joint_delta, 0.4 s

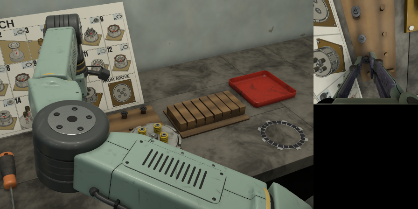R joints -46 101 92 68 79 92 88, 845 123 36, 0 -1 -100, -94 35 0, 17. Torso joints 571. Base. Camera 167 286 538, 71 -41 -57, -51 -86 -3

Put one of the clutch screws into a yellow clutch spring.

R501518492497489516465495 B500500500
